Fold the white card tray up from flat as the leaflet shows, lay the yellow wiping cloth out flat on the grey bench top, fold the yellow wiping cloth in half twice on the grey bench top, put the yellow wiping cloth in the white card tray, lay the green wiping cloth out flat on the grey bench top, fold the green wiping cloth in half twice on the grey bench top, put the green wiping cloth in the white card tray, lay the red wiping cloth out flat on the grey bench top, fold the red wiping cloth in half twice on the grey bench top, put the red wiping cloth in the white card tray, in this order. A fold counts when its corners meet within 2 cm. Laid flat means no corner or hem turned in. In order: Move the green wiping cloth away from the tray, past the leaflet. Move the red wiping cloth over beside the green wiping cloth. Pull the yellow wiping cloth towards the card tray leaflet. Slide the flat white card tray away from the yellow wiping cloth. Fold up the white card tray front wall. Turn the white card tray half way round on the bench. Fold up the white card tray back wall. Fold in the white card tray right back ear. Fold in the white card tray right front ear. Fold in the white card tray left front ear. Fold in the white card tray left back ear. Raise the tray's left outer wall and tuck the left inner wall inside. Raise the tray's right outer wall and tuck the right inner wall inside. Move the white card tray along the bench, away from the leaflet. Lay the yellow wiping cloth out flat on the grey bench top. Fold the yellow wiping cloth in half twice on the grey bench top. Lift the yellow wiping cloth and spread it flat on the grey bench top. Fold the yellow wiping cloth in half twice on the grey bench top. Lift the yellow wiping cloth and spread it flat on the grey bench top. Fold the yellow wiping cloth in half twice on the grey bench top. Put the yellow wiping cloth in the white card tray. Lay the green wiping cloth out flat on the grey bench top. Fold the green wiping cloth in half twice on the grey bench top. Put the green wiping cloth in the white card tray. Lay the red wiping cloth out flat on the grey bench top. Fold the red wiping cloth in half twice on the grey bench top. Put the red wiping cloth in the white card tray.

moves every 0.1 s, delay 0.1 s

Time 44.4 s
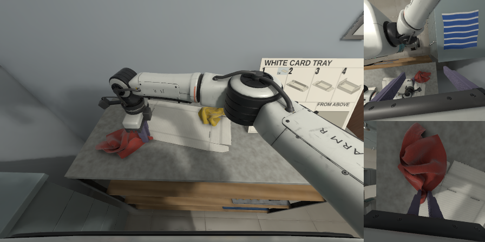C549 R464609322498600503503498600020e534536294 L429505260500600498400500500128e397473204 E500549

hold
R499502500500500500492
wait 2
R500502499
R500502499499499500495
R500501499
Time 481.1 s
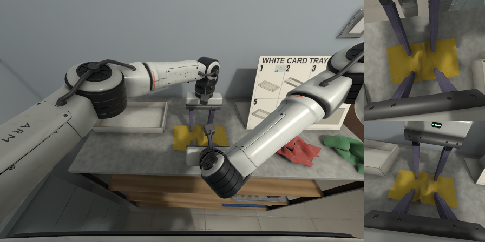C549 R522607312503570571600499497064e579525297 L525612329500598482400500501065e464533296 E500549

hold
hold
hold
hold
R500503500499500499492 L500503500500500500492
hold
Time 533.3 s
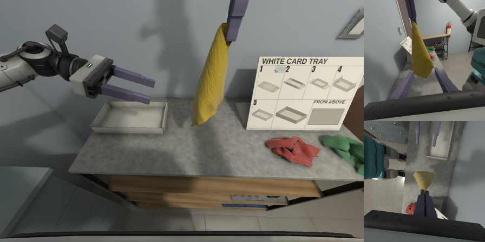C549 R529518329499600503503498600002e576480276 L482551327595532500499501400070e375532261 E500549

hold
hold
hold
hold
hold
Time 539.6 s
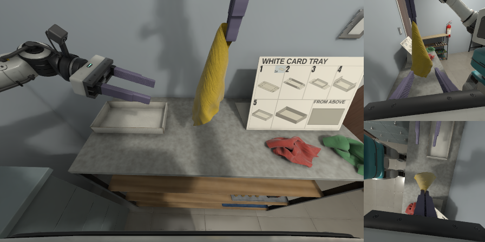C549 R529518329499600503503498600002e576480276 L482551327595532500499501400070e375532261 E500549

R500499500500518500500
R500499500500518500500
R499500501500517500500 L500500500
R500500501500517500500
R499500500500518500500
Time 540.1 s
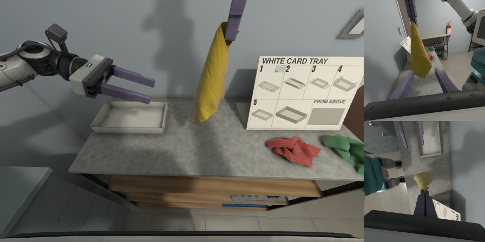C549 R529518329500600502533498594002e575478275 L482551327595532500499501400070e375532261 E500549

R499500500500518500500
R499500500500518500500
R500500500500518500500
R500500500500517500500
R500500500500517500500
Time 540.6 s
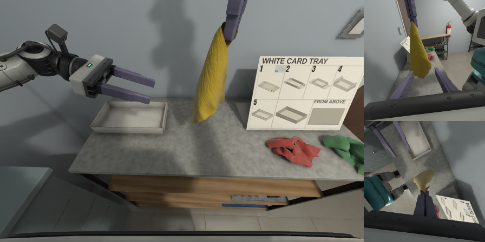C549 R529518329500600502563498578002e574477274 L482551327595532500499501400070e375532261 E500549

R500500500500518500500e498494495
R499500500500518500500
R499500500500518500500
R499500500500517500500
R500500500500517500500
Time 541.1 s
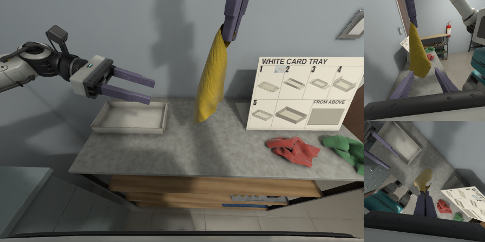C549 R529518329501600502585498552002e573476272 L482552327595532500499502400070e375532261 E500549

R500500500501518500500
R499500500501518500500
R499499500500518500500
R499500500500517500500
R500500500500517500500
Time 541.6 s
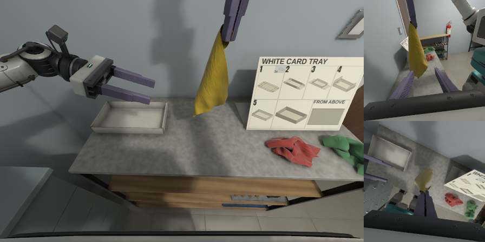C549 R529518329502600502598498521002e572474271 L482552327595532500499501400070e375532261 E500549

R500500500500518500500
R500499500500518500500
R499499500500518500500
R499500501500518500500e494497496
R499500500500518500500
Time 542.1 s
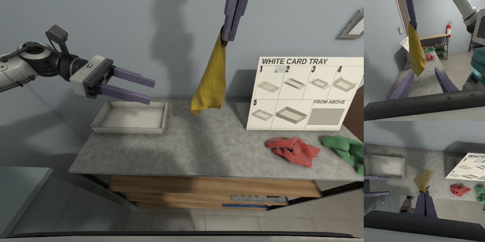C549 R528518329502600501599498488002e570473270 L482552327595532500499501400070e375532261 E500549

R499500500500518500500
R500500500500518500500
R500500500500518500500e502502502
R499500500500518500500
R500500500500518500500
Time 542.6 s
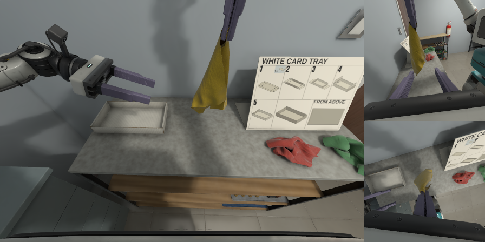C549 R528518328503600500589498455002e569472269 L482552327595532500499501400070e375532261 E500549

R500500500500518500500
R499500499500518500500
R499500500500518500500e502502502
R500500500500518500500
R500501500500518500500
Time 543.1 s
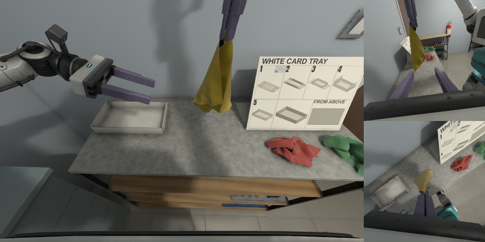C549 R527518328503600500569498427002e568472269 L482551327595532500499502400070e375532261 E500549

R499500500500518500500
R499500500500518500500e499500501
R500500500500518500500
R500500500500518500500e501501501
R500499500500517500500
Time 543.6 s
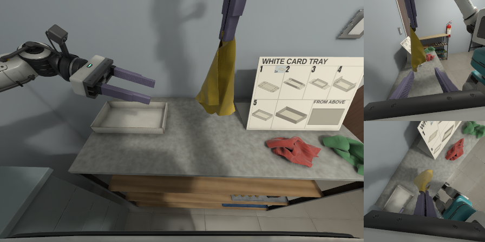C549 R527518328502600499540498408002e568472269 L482552327595532500499501400070e375532261 E500549

R500500500500510500500
hold
hold
R500500500500500500500
hold
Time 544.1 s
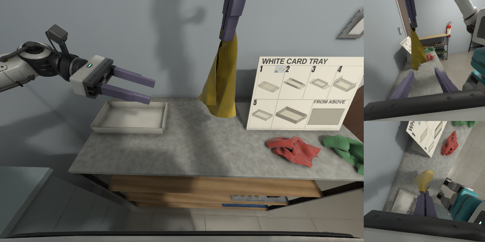C549 R527518328502600498525498403002e568472269 L482552327595532500499501400070e375532261 E500549

R500500500500502500500
R500500500500508500500
R499500500500513500500
R499500500500510500500
hold
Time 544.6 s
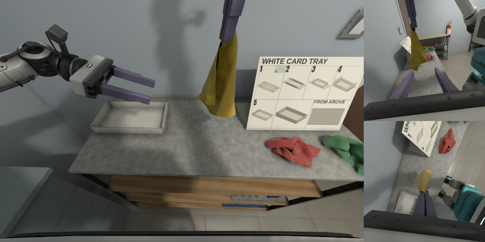C549 R527518328502600498514498401002e568472268 L482552327595532500499501400070e375532261 E500549

hold
hold
hold
hold
hold
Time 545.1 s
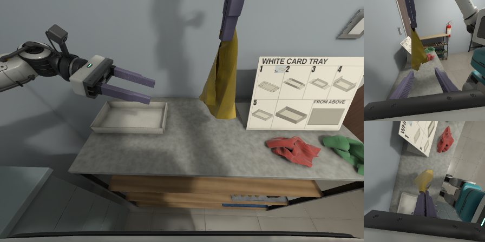C549 R527518328502600498511498401002e567472268 L482552327595532500499501400070e375532261 E500549

hold
hold
hold
hold
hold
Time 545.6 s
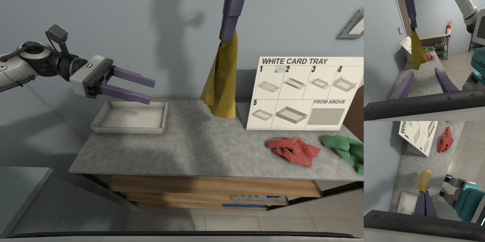C549 R527518328502600498511498401002e567472268 L482552327595532500499501400070e375532261 E500549

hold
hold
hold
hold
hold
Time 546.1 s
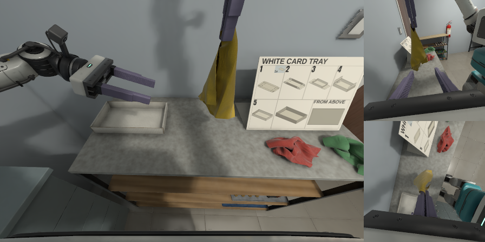C549 R527518328502600498511498401002e567472268 L482552327595532500499501400070e375532261 E500549

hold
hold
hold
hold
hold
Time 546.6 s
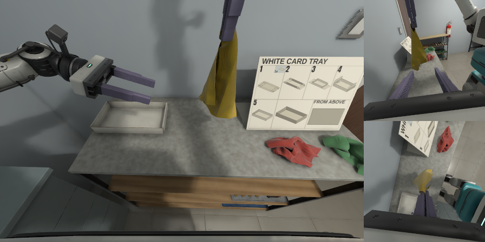C549 R527518328502600498511498401002e567472268 L482552327595532500499501400070e375532261 E500549

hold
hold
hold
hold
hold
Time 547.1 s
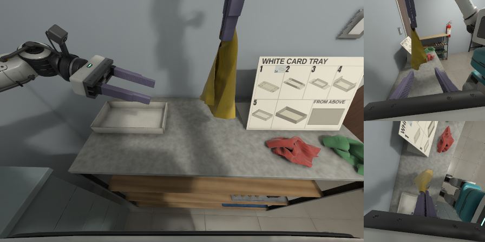C549 R527518328502600498511498401002e567472268 L482552327595532500499501400070e375532261 E500549

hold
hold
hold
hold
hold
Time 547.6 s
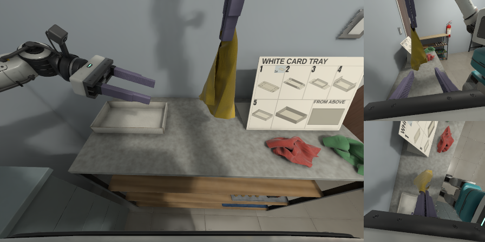C549 R527518328502600498511498401002e567472268 L482552327595532500499501400070e375532261 E500549

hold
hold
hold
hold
R500499500500495500500
R500499500500489500500
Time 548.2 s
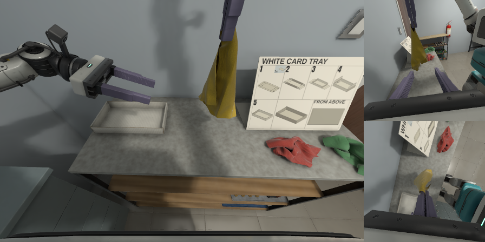C549 R527518328502600498511498401002e567472268 L482552327595532500499501400070e375532261 E500549

R500500500500486500500
R500500500500484500500
R500500500500482500500
R500501500500481500500
R500501500500480500500
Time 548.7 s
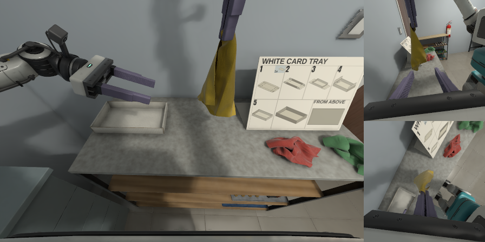C549 R527518328502600499538498407002e569473270 L482552327595532500499501400070e375532261 E500549

R501500500500479500500
R501500500500478500500
R500500500500476500500
R500500500500475500500
R499500500500475500500
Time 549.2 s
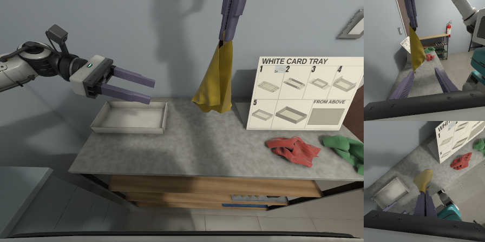C549 R527518328502600499568498427002e571475272 L482552327595532500499501400070e375532261 E500549

R500500500500474500500
R500500500500472500500
R500500500500471500500
R499500500500471500500
R499500500500471500500
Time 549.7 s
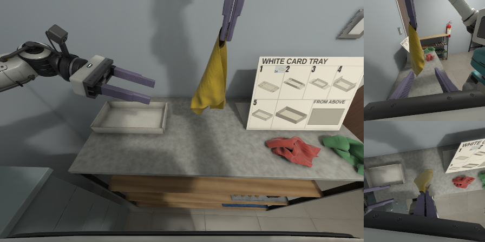C549 R527518328502600501597498474002e572477274 L482552327595532500499501400070e375532261 E500549

R500500500500470500500
R500500500500470500500
R500500500500470500500
R500500500500470500500
R500500500500470500500e501502502
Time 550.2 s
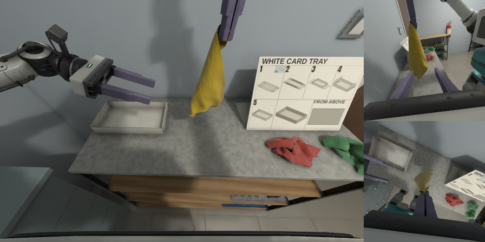C549 R527518329502600502595498530002e574480276 L482552327595532500499501400070e375532261 E500549

R500500500500469500500
R500500500500469500500
R500500500500470500500
R500500500500471500500
R500500500500472500500
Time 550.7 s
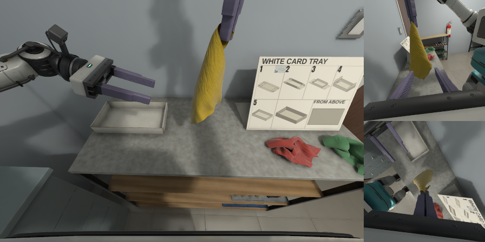C549 R527518329500600503564498577002e575482278 L482552327595532500499501400070e375532261 E500549

R500500500500472500500
R500500500500473500500e498497498
R500500500500476500500
R500499500500485500500
hold
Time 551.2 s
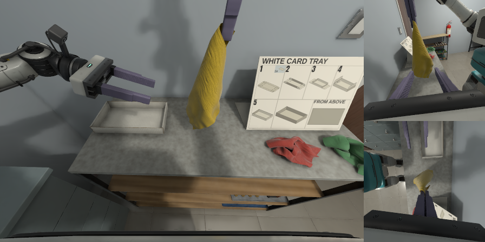C549 R527518329499600503522498597002e575482278 L482552327595532500499501400070e375532261 E500549

hold
R499500500500500500500
hold
hold
hold
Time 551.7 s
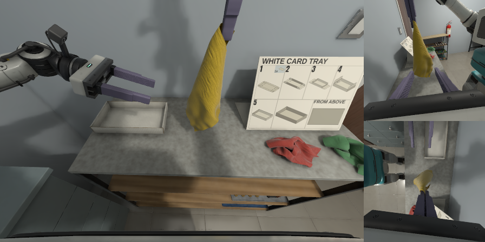C549 R526518330499600502514498599002e574482279 L482551327595532500499501400070e375532261 E500549

R500500500500490500500
R500500500500479500500
R501500500500477500500e500498499
R501500500500478500500e499494495
R500499499500479500500
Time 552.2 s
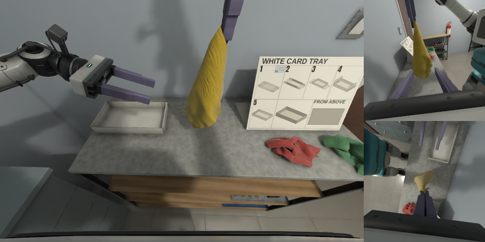C549 R526518330498600502490498599002e575483279 L482552327595532500499501400070e375532261 E500549

R500500499500481500500
R500500500500483500500
R500500500500484500500
R500500500500485500500
R500500500500487500500e499498498
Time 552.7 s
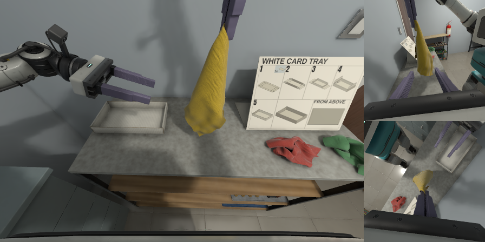C549 R526518329498600501456498590002e575483279 L482552327595532500499501400070e375532261 E500549

R500500500500492500500
hold
hold
hold
hold
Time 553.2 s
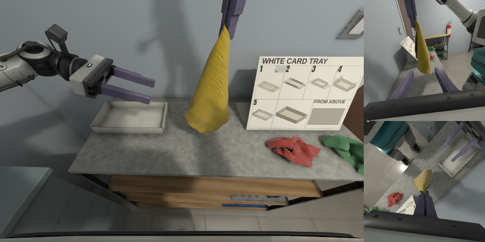C549 R526518329497600501445498584002e575482278 L482551327595532500499501400070e375532261 E500549

hold
hold
hold
hold
hold
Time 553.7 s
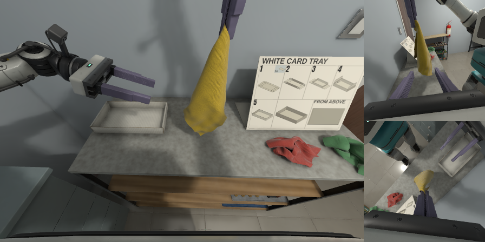C549 R526518329497600501445498584002e575482278 L482551327595532500499501400070e375532261 E500549

hold
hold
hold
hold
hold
